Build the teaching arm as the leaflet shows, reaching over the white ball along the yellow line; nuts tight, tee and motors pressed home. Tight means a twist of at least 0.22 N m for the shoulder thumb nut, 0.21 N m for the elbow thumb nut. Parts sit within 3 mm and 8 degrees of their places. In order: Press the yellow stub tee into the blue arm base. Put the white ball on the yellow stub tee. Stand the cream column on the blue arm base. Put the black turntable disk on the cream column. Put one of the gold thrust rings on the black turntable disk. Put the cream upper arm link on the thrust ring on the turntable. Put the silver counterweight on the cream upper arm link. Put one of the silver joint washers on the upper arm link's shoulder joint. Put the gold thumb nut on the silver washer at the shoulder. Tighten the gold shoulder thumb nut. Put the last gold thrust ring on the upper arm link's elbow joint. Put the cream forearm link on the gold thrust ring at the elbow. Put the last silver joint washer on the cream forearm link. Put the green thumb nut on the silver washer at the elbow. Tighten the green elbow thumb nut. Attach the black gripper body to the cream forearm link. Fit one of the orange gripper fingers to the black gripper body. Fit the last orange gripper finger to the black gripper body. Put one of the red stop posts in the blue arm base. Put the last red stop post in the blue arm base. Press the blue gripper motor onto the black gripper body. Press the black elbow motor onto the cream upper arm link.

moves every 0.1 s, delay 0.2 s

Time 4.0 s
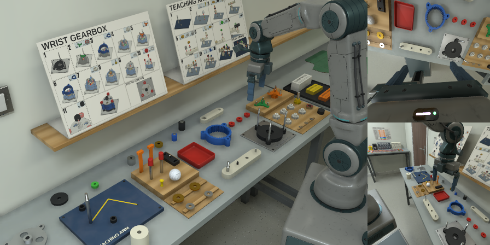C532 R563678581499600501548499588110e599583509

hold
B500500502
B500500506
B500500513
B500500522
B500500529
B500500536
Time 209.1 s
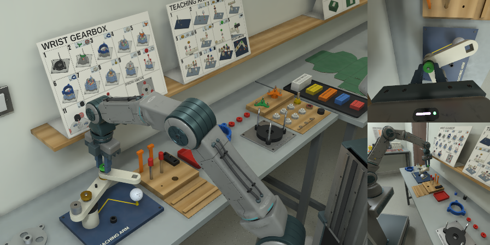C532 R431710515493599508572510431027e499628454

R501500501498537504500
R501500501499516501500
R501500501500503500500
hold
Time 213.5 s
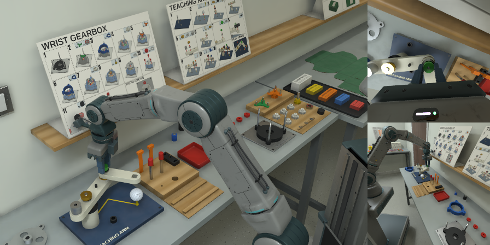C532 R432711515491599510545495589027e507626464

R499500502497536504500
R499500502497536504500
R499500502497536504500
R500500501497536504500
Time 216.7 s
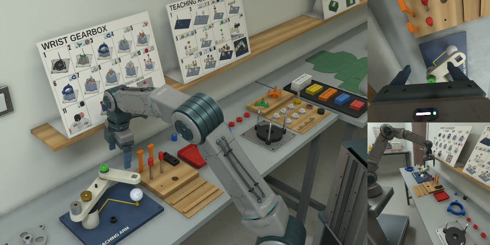C532 R448707528496600507557508418096e506625460

R544511545498495498500
R542519544498495497500
R542525542499494497500
R539532538499495498500
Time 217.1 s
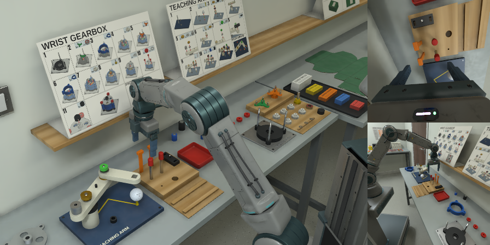C532 R464710544498600504562504422096e509627469

R533536534499495498500
R523535526499496498500
R512531516
R504521507500499500500
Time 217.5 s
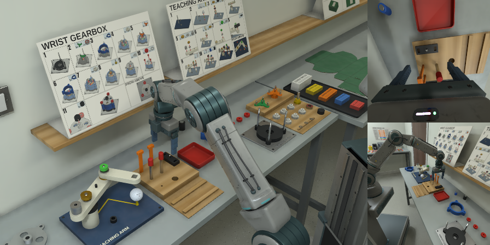C532 R480722560500600501568501427096e511634481

hold
hold
R500499500
hold
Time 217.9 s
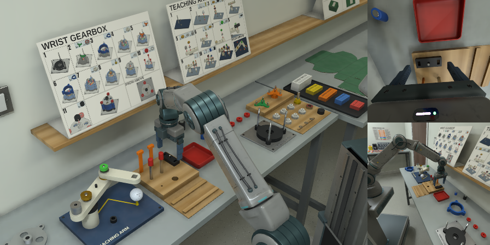C532 R483732564501600500570499428096e510639487

R500500500
hold
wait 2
R500508500
R501517501
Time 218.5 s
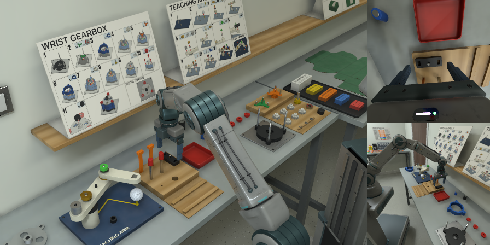C532 R483731564501600501570500428096e510639487

R501522501
R501519500
R500512499
hold
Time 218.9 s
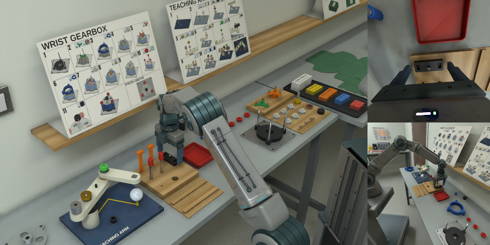C532 R483739564501600501570499428096e509642488

hold
hold
R500499500500500500460
R500500500500500500460
R501500500500500500460
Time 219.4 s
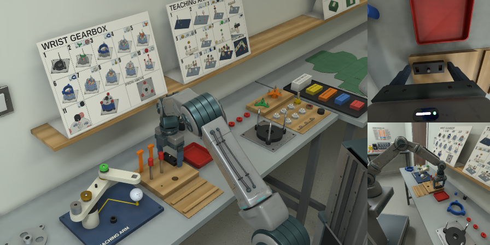C532 R483740564501600501570500428096e509642489

R501500500500500500490
R500494501500500500490
R499483501500501500490
R498468498500503500500
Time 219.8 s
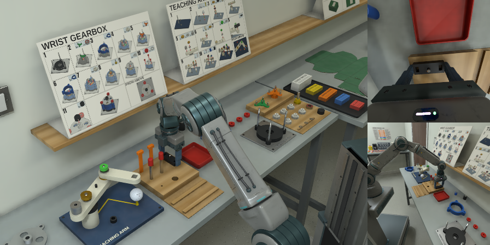C532 R483740564501600501570499428077e509642489

R497455494500507500500
R494448484500513500500
R490447472500519499500
R485452461500524499500
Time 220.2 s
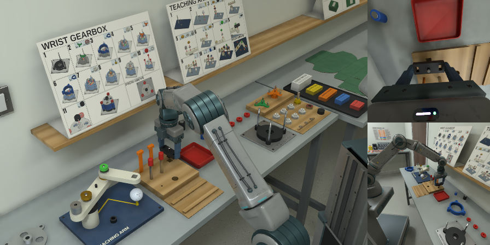C532 R483729564501600501566500425077e510638485

R480459455500526500500
R476472449499527500500
R473486445499527500500
R472496442499527500500e501484462
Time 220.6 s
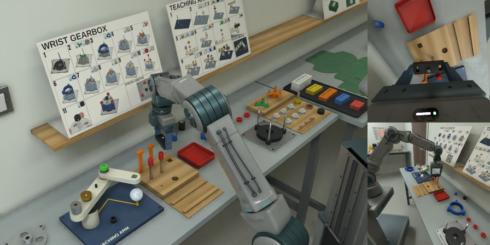C532 R477709550502600501540500409077e510628471

R471496441500526500500e503486463
R473492443500525500500
R475489446500524500500
R481493457500521500500
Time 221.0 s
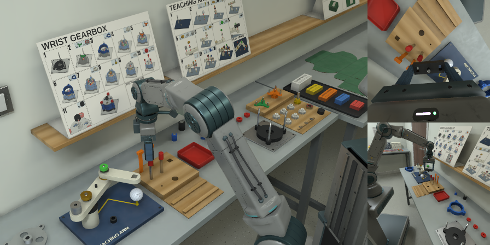C532 R466705528501600500504499400077e510621455

R486502470500516500500
R492508484499510500500
R496506494
hold
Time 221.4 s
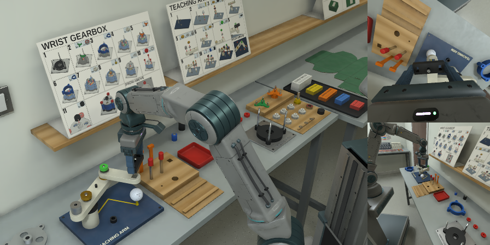C532 R457703510501600500475500403077e512618444

R500500500500500500500
hold
hold
hold
R500504500500501500500
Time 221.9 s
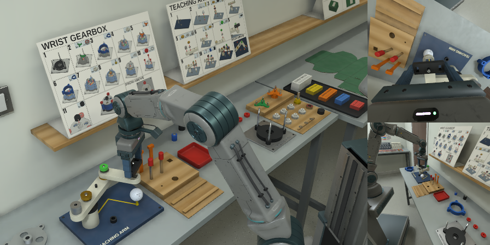C532 R456705508501600499471499404077e511618444

R500509500
R500512500
R500512500
R500508500
hold
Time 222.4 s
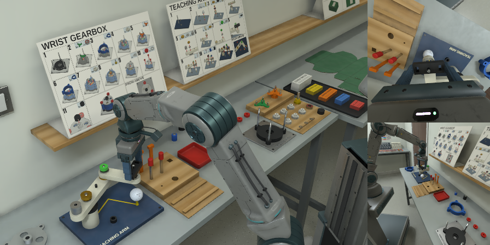C532 R456708508501600499470499404077e510619444

hold
hold
R500503500
R500507500
R500508501
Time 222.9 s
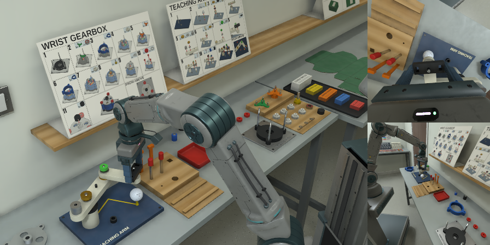C532 R456710508501600499471499404077e509619444

R501505502
R501502502
hold
hold
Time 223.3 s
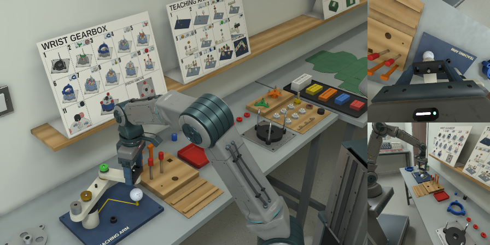C532 R456712509501600499471499404077e508620445

R501502503500499500500
R501502504500498500500
hold
hold
hold
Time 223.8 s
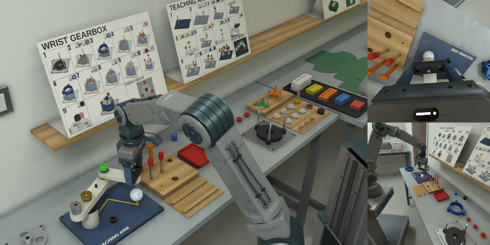C532 R456712509501600499472499404077e508620445

hold
hold
R500500501500500500500
hold
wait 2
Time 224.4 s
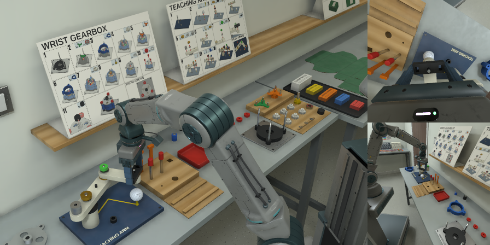C532 R456712509501600498473499404077e508620445

R500500500
hold
hold
hold
R500500500500500500514
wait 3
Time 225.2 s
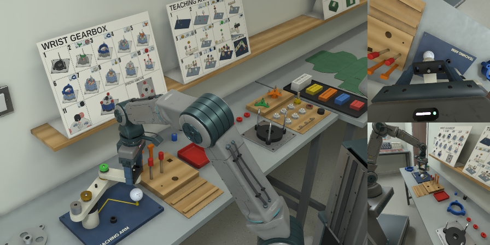C532 R456712509501600498473499404090e508620445

R500497500500499500500
R500488501501496499500
R501480503501491499500
R501479507502483499500
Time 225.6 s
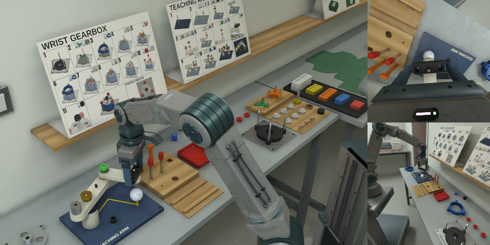C532 R456711509501600499474499404091e508620445

R501483511502475499500
R500489515502470499500
R501494517502468498500
R501498518503468498500
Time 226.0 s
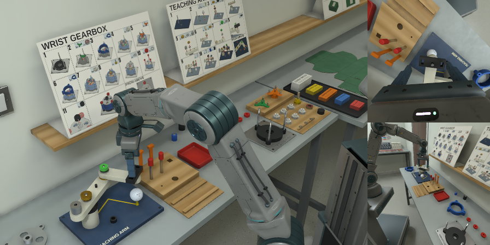C532 R457703512503600502500502400091e511618445

R500500518503468499500
R501501519502468499500
R501501519502468498500
R499502519503468498500
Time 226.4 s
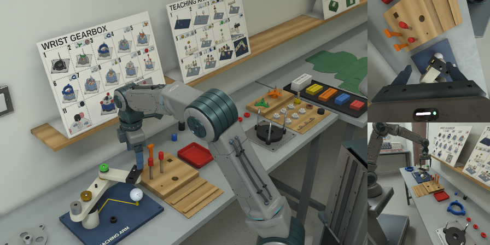C532 R457703520503600507549505413091e511619451

R499502518503468499500
R500503519502468499500
R501503519502468499500
R500505518503467498500
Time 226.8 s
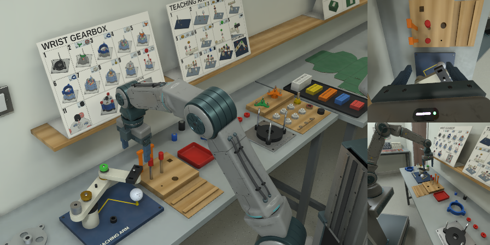C532 R457703526501599511579506439091e511620454

R500505517503467498500
R500505517503468499500
R500504518502468499500
R500504517502468499500
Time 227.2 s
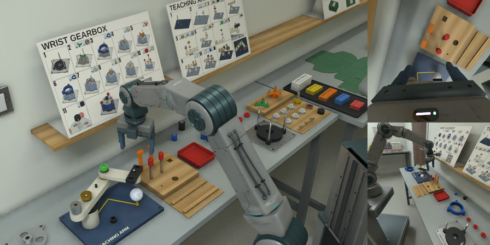C532 R457705533498599514598505480091e512622459

R500505517503468499500
R500505517503468499500
R500504516503468498500
R499505516502469498500
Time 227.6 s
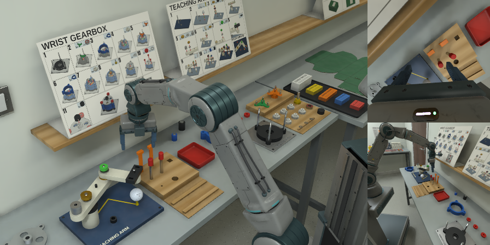C532 R457707540493599515597503525091e514623465

R500506514502472499500
R501507510502478499500
R500506505502484500500
R499504501501492500500
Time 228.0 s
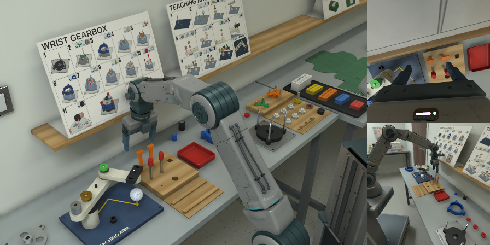C532 R458710546489598514579500562091e515625471

hold
R500500500
R500499500500500500500
hold
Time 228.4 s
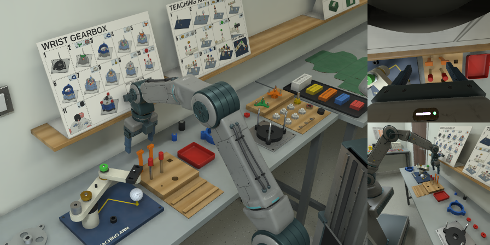C532 R458711547487598514572499570091e516626473

R500500500
R500500500500500500460
R500500500500500500460
R500500500500500500460
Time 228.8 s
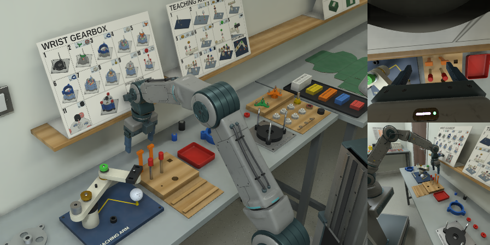C532 R458711547487598514572499570091e516626473

R500500500500500500485
hold
hold
hold
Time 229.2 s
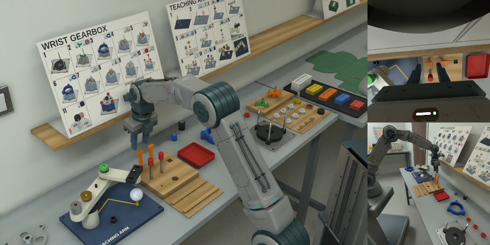C532 R458711547487598514572499570039e516626473

R500505500
R500514501
R499520501
R500522501
R500515500
R501507500
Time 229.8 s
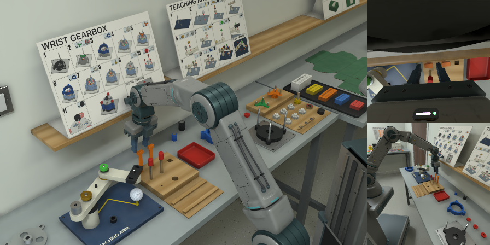C532 R458715548488598514572499570039e515627474

R500501500
hold
hold
R500500500499500500461
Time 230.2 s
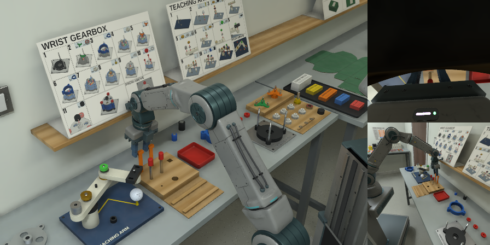C532 R458719548487598514572499570039e514628475

hold
R500500500500500500500
hold
hold
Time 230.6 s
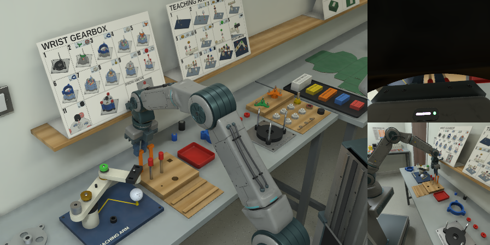C532 R458719548487598513572500570023e514628476

R500493500
R500482500
R500470495500505500500
R501463488500512500500
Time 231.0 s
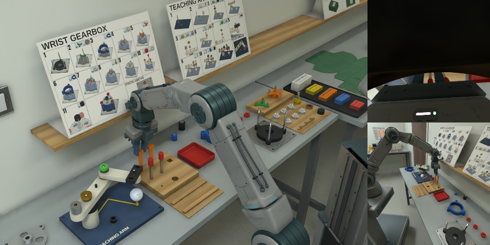C532 R458716548487598514572499570023e515628475

R501460478500520500500
R501460470500526500500
R501462466500529500500
R502463466500530499500
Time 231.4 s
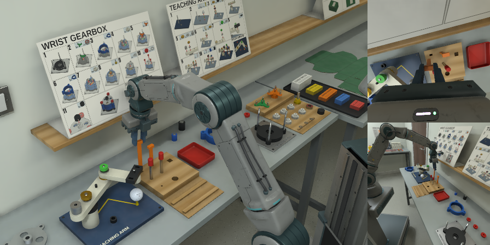C532 R458703542490598516584500554023e516623468

R503462468500531499500e510487476
R503461468500531500500e510489478
R502463468500530500500e509491480
R502469468499528500500
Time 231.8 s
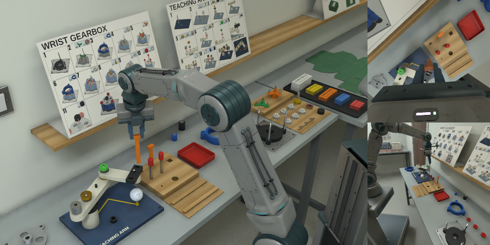C532 R458686527499598519600499510023e520616454

R501482474499523500500
R501498482500517500500
R500506490500510500500
R499505496
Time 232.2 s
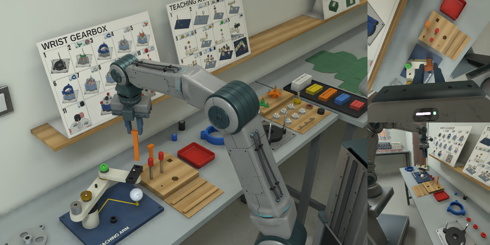C532 R459677517504598518598500479023e522614449

hold
hold
hold
R500504500500501499500
R501509500
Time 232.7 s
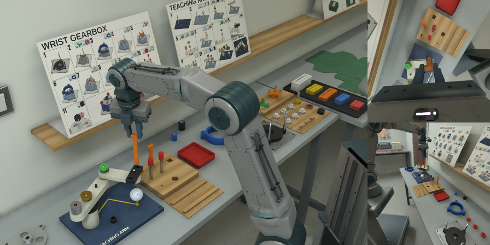C532 R458679515505598518596500473023e522613448

R500512500500501500500
R500512500
R500508500
hold
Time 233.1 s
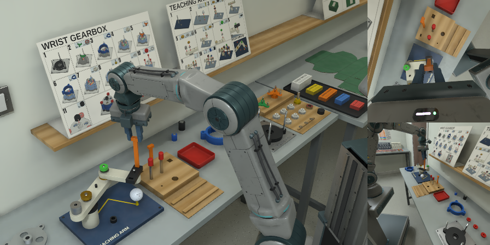C532 R459682515506598518596499472023e522614448

R500500500
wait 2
R501510500
R502523499
R501536500
